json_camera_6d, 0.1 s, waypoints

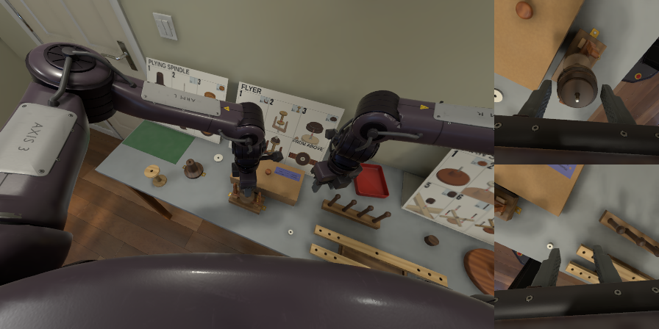R 233 67 587, 0 53 85, 98 -17 11, 44. L 0 65 654, 0 53 85, 6 84 -53, 66. Base. Head 3 57. Camera 747, 0 -54 -84
{"right": {"position": [0.233, 0.067, 0.587], "rotation": [-0.204, -0.828, 0.523, 0.979, -0.173, 0.109], "gripper": 0.044}, "left": {"position": [0.000, 0.065, 0.654], "rotation": [0.998, -0.051, 0.037, 0.063, 0.845, -0.531], "gripper": 0.066}, "base": [0.000, 0.000, 0.000], "head": [0.053, 1.001]}

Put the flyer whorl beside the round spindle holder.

{"right": {"position": [0.233, 0.067, 0.588], "rotation": [-0.204, -0.827, 0.523, 0.979, -0.172, 0.110], "gripper": 0.044}, "left": {"position": [0.000, 0.065, 0.654], "rotation": [0.981, 0.165, -0.100, -0.193, 0.830, -0.523], "gripper": 0.066}, "base": [0.000, 0.000, 0.000], "head": [0.063, 0.998]}
